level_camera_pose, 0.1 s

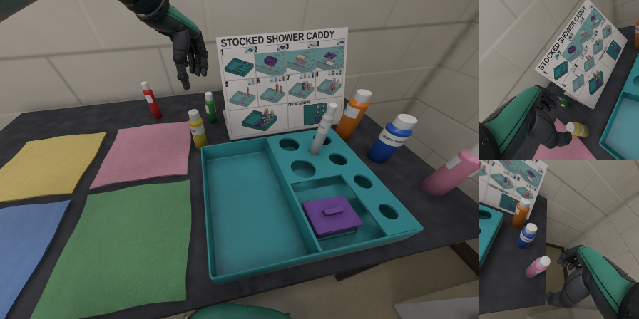R 492 178 191, 0 100 0, 26 0 97, 62, tips 15 9 124, 21 85 125, 4 85 125, -13 86 121, -27 88 109. L -108 161 414, 0 100 0, -31 0 -95, 58, tips 15 -10 125, 21 -83 125, 3 -83 125, -12 -84 122, -27 -86 109. Base. Head 6 34. Camera 391, -2 73 68, 100 2 0
R623545298500600500526500597062t500500500i500500500m500500500r500500500l500500500 L473540353500600500469500405058t500500500i500500500m500500500r500500500l500500500 B500500500 E500500

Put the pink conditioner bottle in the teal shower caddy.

R623544297500600500526500597062t500499500 L473540353500600500469500405059t500501500 B510482532
